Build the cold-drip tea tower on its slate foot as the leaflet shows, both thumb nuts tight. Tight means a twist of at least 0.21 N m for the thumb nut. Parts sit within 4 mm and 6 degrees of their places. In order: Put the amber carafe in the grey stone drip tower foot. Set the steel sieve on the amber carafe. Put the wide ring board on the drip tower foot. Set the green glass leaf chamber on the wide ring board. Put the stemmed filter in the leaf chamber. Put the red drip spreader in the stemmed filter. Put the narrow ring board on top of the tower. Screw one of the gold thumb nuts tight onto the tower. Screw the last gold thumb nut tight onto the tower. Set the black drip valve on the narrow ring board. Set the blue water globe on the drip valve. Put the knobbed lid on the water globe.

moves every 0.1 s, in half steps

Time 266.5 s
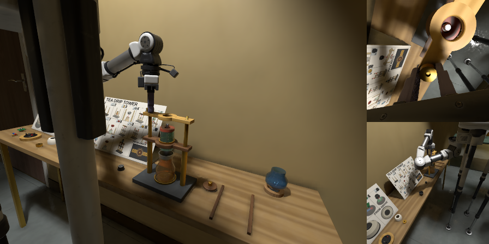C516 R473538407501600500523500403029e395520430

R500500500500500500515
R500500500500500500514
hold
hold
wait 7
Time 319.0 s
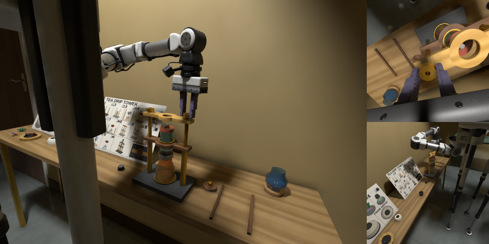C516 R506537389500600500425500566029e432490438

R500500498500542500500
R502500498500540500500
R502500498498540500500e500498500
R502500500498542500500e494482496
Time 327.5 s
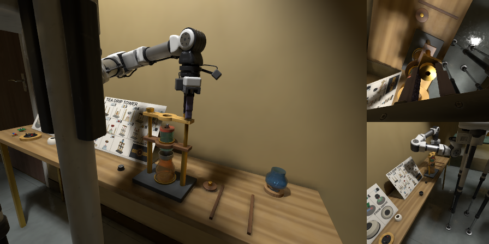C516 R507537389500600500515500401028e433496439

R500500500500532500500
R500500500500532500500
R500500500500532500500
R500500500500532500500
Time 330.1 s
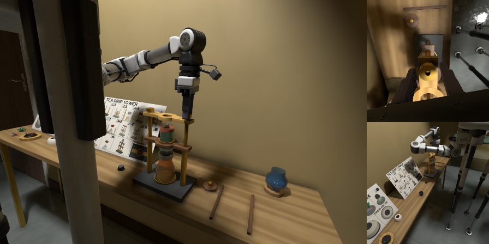C516 R507537389500600500478500402043e435501440

R500500500500442500500
R500500500500436500500
R500500500500436500500
R500500500500436500500
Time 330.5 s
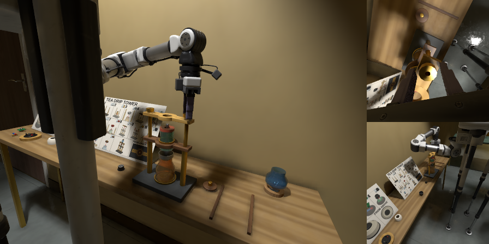C516 R507537389500600500523500403043e434497439

R500500500500434500500
R500500500500434500500
R500500500500436500500
R500500500500436500500
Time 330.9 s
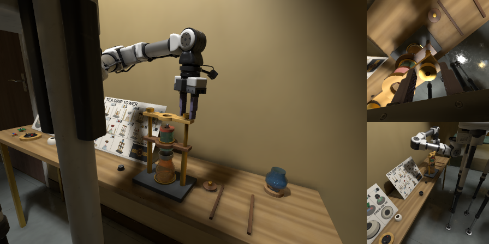C516 R507537389500600501565500424043e432491438

R500500500500436500500
R500500500500436500500
R500498500500434500500
R500500500500434500500
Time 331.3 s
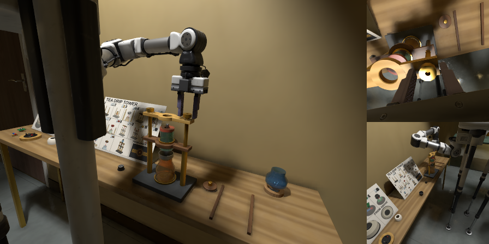C516 R507537389500600501590501456043e431485437

R500500500500436500500
R500500500500436500500
R500500500500436498500
R500500500500436498500
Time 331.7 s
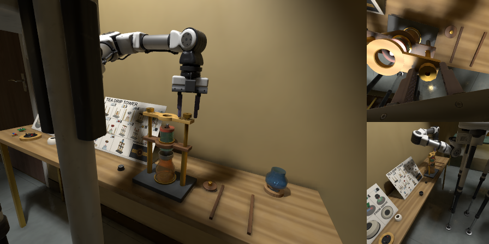C516 R507537389500600501600500506043e429479435

R498500500498436500500
R498500500498434500500
R500500500500434500500
R500500500500436500500
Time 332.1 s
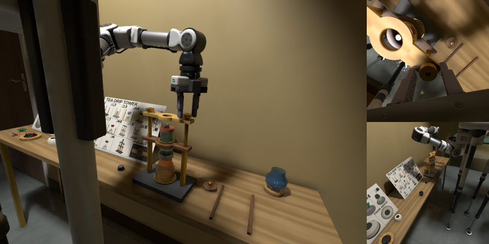C516 R507537390500600500586500551043e427473432

R500498500500436500500
R500500502500436500500
R500500500500436500500
R502500500500436500500
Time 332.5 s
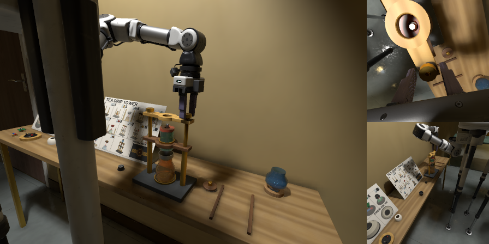C516 R506537390499600500555500584043e426466429

R502500500500436500500
R500500500500448500500
hold
R500500500500494500500
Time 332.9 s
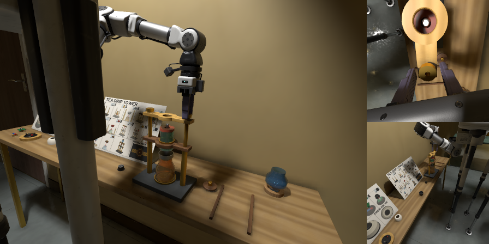C516 R506537390499600500528500596043e426461425

R500500498500500500500
hold
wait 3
R500500500500500500493
hold
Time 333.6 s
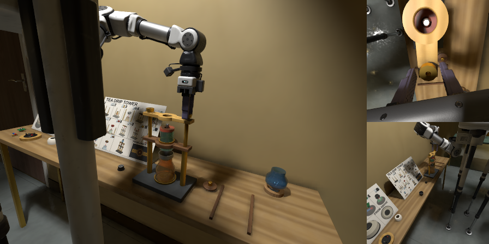C516 R506537389499600500528500596043e426461425

hold
hold
R500500500500500500493
hold
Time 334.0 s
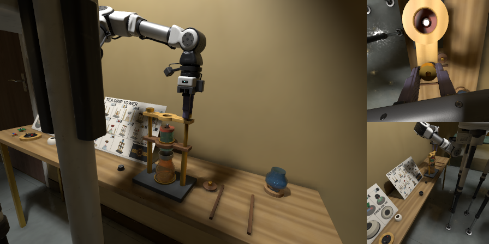C516 R506537390499600500528500596029e426461425

R500500500500500500493
hold
hold
hold
R500500500500500500493
R500500500500500500504
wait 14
R500500500500518500500
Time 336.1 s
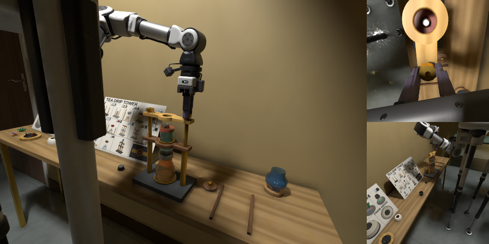C516 R506537390499600500529500596028e426461425

R500500500500550500500
R500500500500574500500
R500500500500582500500
R500500500500584500500
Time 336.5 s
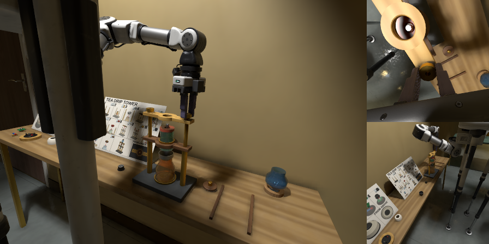C516 R507537390500600501572500569028e427468429

R500500500500584500500
R500500500500584500500
R500500500500584500500
R500500500500584500500
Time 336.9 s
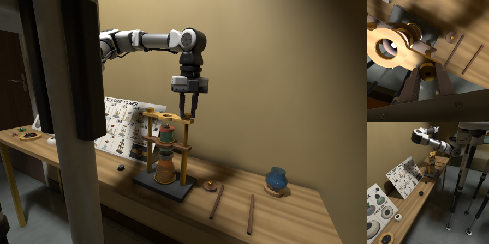C516 R507537389500600501599500516028e428477434

R500500500500584500500
R500500500500582500500
R500500500500582500500
R500500500500584500500
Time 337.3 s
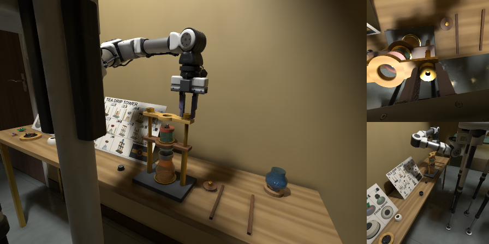C516 R507537389500600501591500458028e430485437

R500500500500584500500
R500500500500584500500
R500500500500584500500
R500500500500584500500
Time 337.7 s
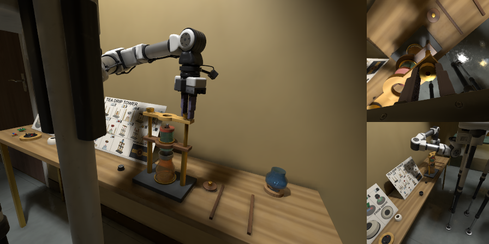C516 R507537389501600500551500414028e432493439

R500500500500584500500
R500500500500584500500
R500500500500584500500
R500500500500582500500
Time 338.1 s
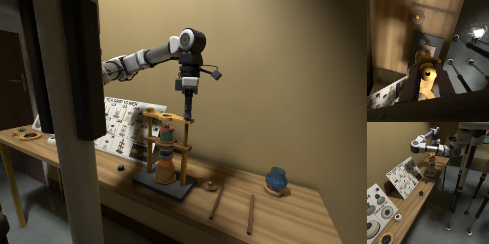C516 R507537389501600500494500400028e435500440

R500500500500566500500
R500500500500534500500
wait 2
R500500500500500500515
hold
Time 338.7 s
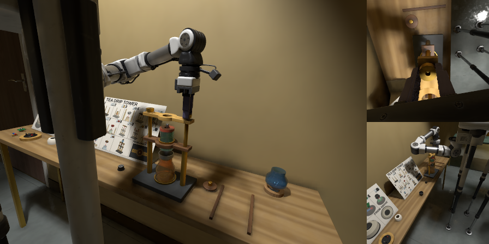C516 R507537389501600500472500404028e436503440

hold
hold
hold
hold
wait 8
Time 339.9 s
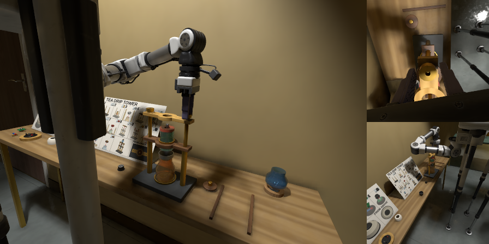C516 R507537389501600500472500404043e436503440

R500500500500486500500
R500500500500462500500
R500500500500442500500
R500500500500436500500
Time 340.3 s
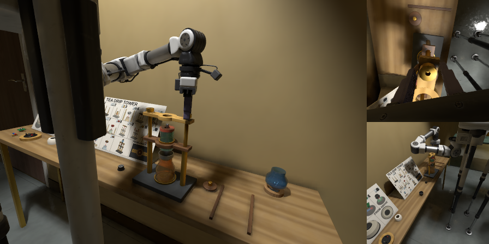C516 R507537389501600500495500400043e435501440

R500500500500436500500
R500500500500436500500
R500500500500434500500
R500500500500434500500
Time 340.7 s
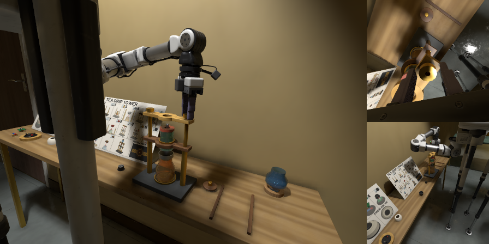C516 R507537389500600501540500408043e433495439

R500500500500436500500
R500500502500436500500
R500500500500436500500
R500498500500436500500
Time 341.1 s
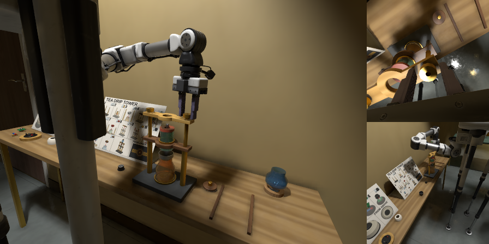C516 R507537389500600501577500436043e432490438

R500498500500436500500
R500500500500434500500
R500500500500434500500
R500500500500436500500
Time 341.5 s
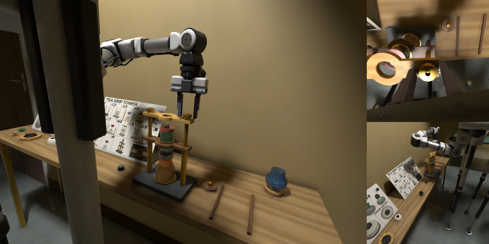C516 R507537389500600501597501478043e430484436

R500500500500436498500
R500500500500436498500
R498500500500436500500
R500500500500436500500
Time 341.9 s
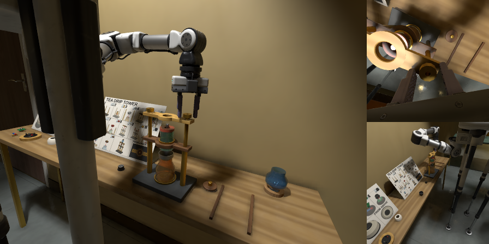C516 R507537390500600501597500523043e429478434

R500500500500434500500
R500500498500434500500
R500500500500436500500
R500500500500436500500
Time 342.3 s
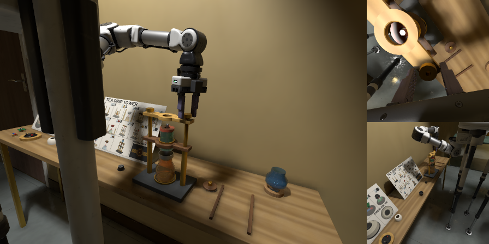C516 R507537390499600501576500565043e428471431

R500500500498436500500
R500500500500436500500
R500498500500436500500
R500500500500448500500
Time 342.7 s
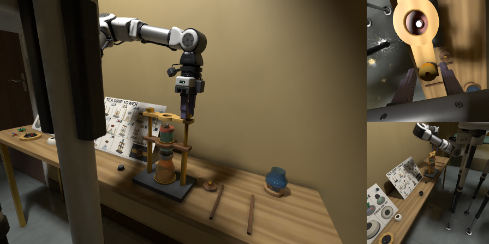C516 R506537390499600500539500592043e427465428

R500500500
hold
R500500500500500498500
hold
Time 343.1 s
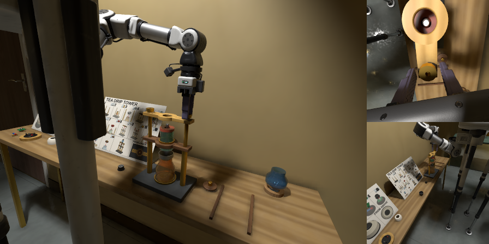C516 R506537390499600500528500596043e426463427

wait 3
R500500500500500500493
hold
hold
R500500500500500502504
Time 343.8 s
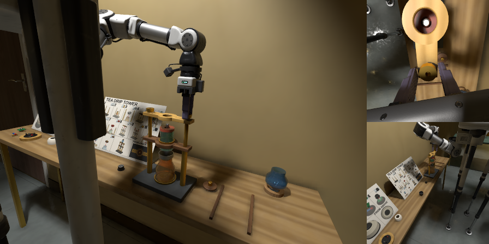C516 R506537390500600500528500596036e426463427

R500500500500500502504
R500500500500500500504
hold
hold
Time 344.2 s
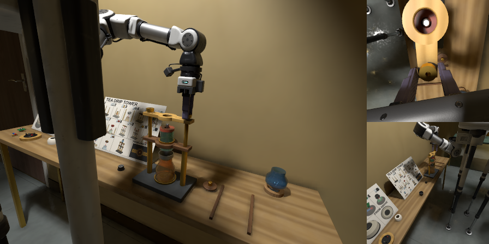C516 R506537390499600500528500596032e426463427

R500500500500500500504
R500500500500500500493
hold
hold
R500500500500500500504
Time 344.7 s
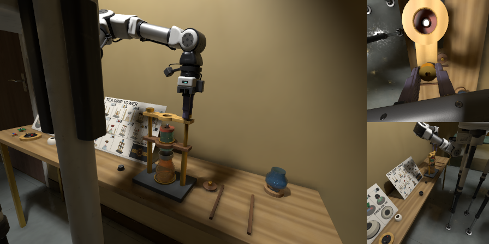C516 R506537390499600500528500596028e426463427

R500500500500500500504
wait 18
R500500500500518500500
R500500500500550500500
R500500500500574500500
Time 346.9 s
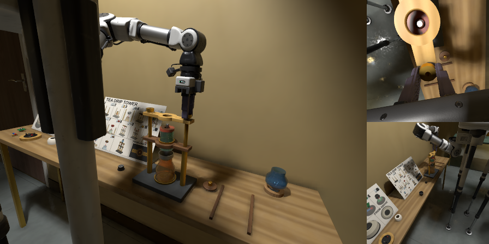C516 R506537390499600500549500587028e426465428

R500500500500582500500
R500500500500584500500
R500500500500584500500
R500500500500584500500
